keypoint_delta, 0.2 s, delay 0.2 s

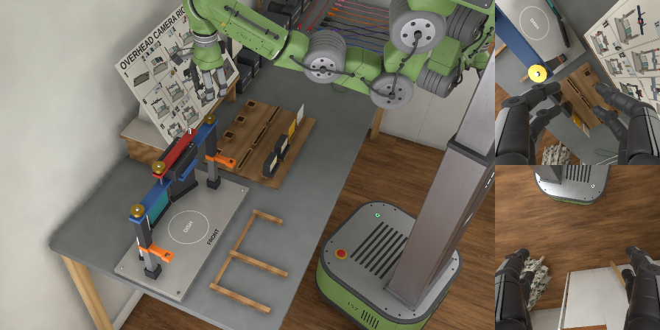R 748 1063 1362, 0 100 0, -84 1 54, 126, tips 18 -74 147, 18 74 147, -18 74 147, -18 -74 147. L -99 823 1028, -1 100 0, -46 0 89, 46, tips 18 31 147, 18 -31 147, -18 -30 146, -18 31 146. Base. Camera 1133, 0 73 68, 100 0 0

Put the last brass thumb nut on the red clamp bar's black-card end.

R500500500500500500500500500m500500500r500500500 L570544587493501502510501501t500500499i500500500m500500500r500500500 B500500500
